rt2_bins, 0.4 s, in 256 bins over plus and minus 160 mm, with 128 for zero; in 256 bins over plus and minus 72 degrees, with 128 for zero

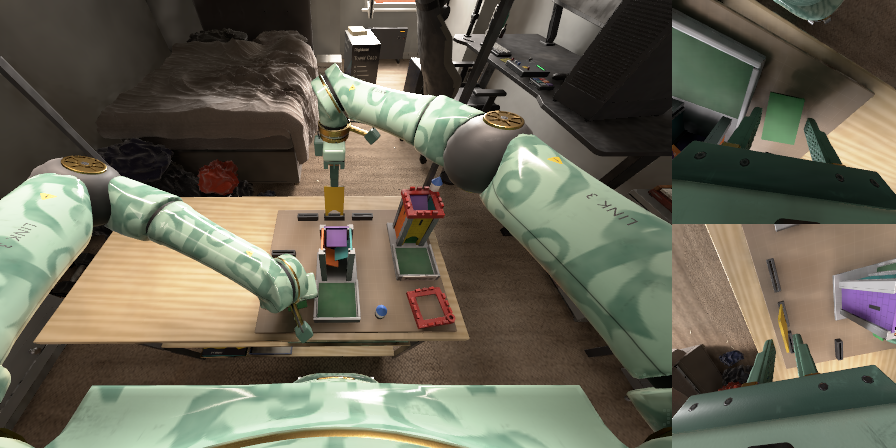R 586 4 188, 0 0 -100, -100 1 0, 26. L 323 102 42, 23 6 -97, -23 97 0, 60. Base. Head 0 53. Camera 133 0 586, 60 0 -80, 0 -100 0

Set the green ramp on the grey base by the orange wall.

0 128 128 128 128 128 128 195 129 128 119 128 127 128 195 128 128 128 128 128
